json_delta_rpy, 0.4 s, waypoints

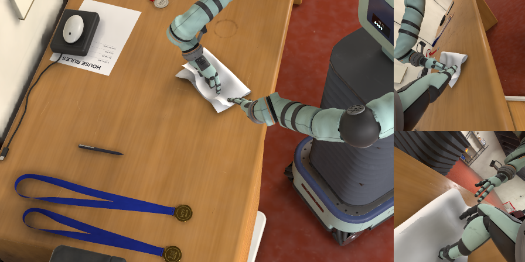R 469 -318 765, 0 0 -100, -14 99 0, 49, tips 15 -3 104, 13 82 105, 6 37 62. L 467 -119 793, 25 5 -97, 8 99 7, 25, tips 47 -87 63, 23 -120 81, 4 -129 85. Camera 953 576 2253, -21 -45 -87, -85 52 -6

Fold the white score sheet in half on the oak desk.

{"right": {"position": {"x": 0.1, "y": 0.1, "z": -0.6}, "rotation": {"roll": 0.1, "pitch": 0.0, "yaw": 0.0}, "grip": 0.60, "thumb": {"thumb_x": 0.4, "thumb_y": 0.4, "thumb_z": 0.0}, "index": {"index_x": -0.4, "index_y": -0.2, "index_z": 0.2}, "middle": {"middle_x": 0.0, "middle_y": -0.1, "middle_z": 0.0}}, "left": {"position": {"x": 13.4, "y": -14.2, "z": -11.9}, "rotation": {"roll": 0.0, "pitch": 0.2, "yaw": 0.0}, "grip": 0.32, "thumb": {"thumb_x": -0.2, "thumb_y": -0.2, "thumb_z": -0.5}, "index": {"index_x": 0.1, "index_y": 0.0, "index_z": 0.0}, "middle": {"middle_x": 0.0, "middle_y": 0.1, "middle_z": -0.4}}}
